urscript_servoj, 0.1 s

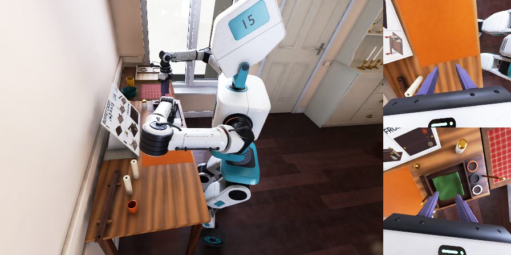R joints 104 57 -99 96 -82 92 46, 477 -323 190, 0 -1 -100, -13 -99 1, 55. L joints 107 32 -107 121 -81 76 11, 352 104 138, 0 1 -100, -97 -26 0, 55. Torso joints 327. Base. Camera 183 759 837, 6 -77 -64, -98 -15 9
servoj([1.8184, 1.0010, -1.7252, 1.6753, -1.4382, 1.6141, 0.7956]) # right
rq_move(146) # right
servoj([1.8758, 0.5639, -1.8749, 2.1196, -1.4158, 1.3348, 0.1851]) # left
rq_move(145) # left
set_torso([0.327])
set_base([0.000, 0.000, 0.0000])

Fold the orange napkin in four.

servoj([1.8219, 0.9065, -1.7268, 1.7768, -1.4139, 1.5859, 1.3463]) # right
servoj([1.8577, 0.5018, -1.8700, 2.0901, -1.4296, 1.3128, 0.3000]) # left
set_base([0.000, 0.000, -0.0002])
